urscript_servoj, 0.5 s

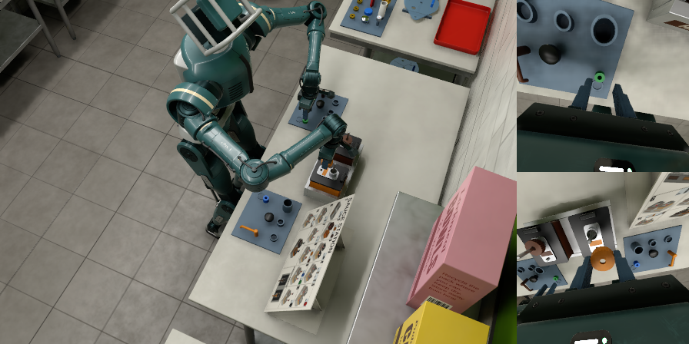R joints 85 27 -80 88 -95 97 60, 497 -103 239, -1 0 -100, 0 -100 0, 39. L joints 61 54 -90 126 -117 81 73, 323 189 81, 0 -1 -100, 0 -100 1, 38. Torso joints 461. Base. Camera 664 -1018 1679, -22 46 -86, 91 41 -2
servoj([1.4764, 0.4708, -1.4029, 1.5358, -1.6521, 1.6978, 1.0520]) # right
rq_move(165) # right
servoj([1.0712, 0.9466, -1.5640, 2.1995, -2.0408, 1.4201, 1.2826]) # left
rq_move(167) # left
set_torso([0.461])
set_base([0.000, 0.000, 0.0000])

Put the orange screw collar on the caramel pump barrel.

servoj([1.4766, 0.3764, -1.4159, 1.3912, -1.6770, 1.6732, 1.0016]) # right
rq_move(254) # right
servoj([1.0206, 0.9453, -1.6319, 2.1572, -2.1274, 1.3366, 1.2832]) # left
